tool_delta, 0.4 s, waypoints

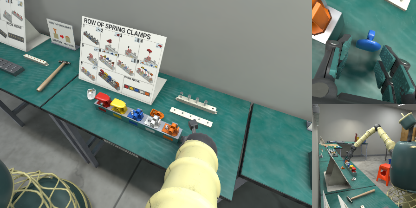R 141 605 300, 14 87 48, 96 0 -28, 51. Base. Camera 637, 1 77 64, 100 -1 0

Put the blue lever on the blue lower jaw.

R500501500500499500475 B500500500
